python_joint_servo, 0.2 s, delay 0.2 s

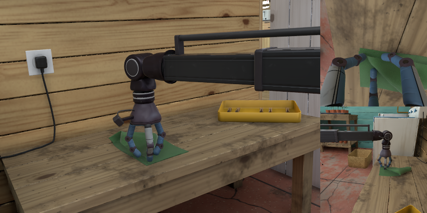R joints -62 215 215 0 -90 38, 455 770 439, -1 0 -100, 91 40 -1, 42, tips 0 -29 146, 25 15 147, -25 14 147. Torso joints 205. Camera -368 528 762, 95 23 -22, 22 -97 -6
arm.servo_j([-1.085, 0.215, 0.215, 0.006, -1.573, 0.669])
arm.gripper.move(0.042)
arm.move_thumb(0.000, -0.029, 0.146)
arm.move_index(0.025, 0.015, 0.147)
arm.move_middle(-0.025, 0.014, 0.147)
torso.move(0.205)

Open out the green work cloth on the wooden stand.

arm.servo_j([-1.085, 0.215, 0.215, 0.005, -1.574, 0.669])
arm.gripper.move(0.029)
arm.move_thumb(0.000, -0.022, 0.146)
arm.move_index(0.018, 0.011, 0.147)
arm.move_middle(-0.019, 0.011, 0.147)
